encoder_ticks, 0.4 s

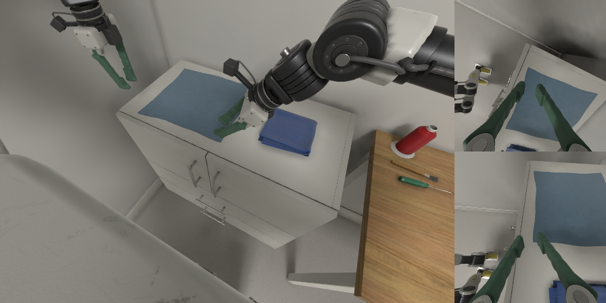R joints 128 1 -90 89 -53 7 -104, 519 206 897, -6 60 -80, 97 23 10, 30. L joints 12 132 6 106 -54 30 53, 515 546 935, 3 -2 -100, 97 26 2, 25. Torso joints 299. Camera 221 34 1277, 50 26 -83, 47 -88 0
3509,2057,1020,3057,1446,2126,864,30,2189,3550,2119,3256,1434,2388,2652,25,299

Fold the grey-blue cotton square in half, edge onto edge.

3435,2047,1018,2990,1500,2106,883,30,2076,3540,2121,3251,1501,2317,2565,25,299
